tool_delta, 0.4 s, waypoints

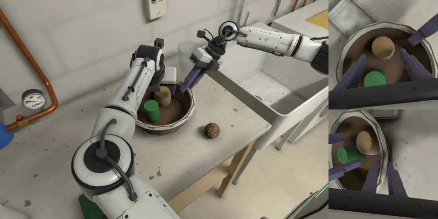R 53 554 573, -56 81 -19, 69 58 44, 19. L -44 527 538, 5 89 45, 99 0 -10, 82. Camera 632, -4 76 64, 100 6 0

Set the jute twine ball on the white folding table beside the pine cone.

R500500500500500500498 L500501572500500501500
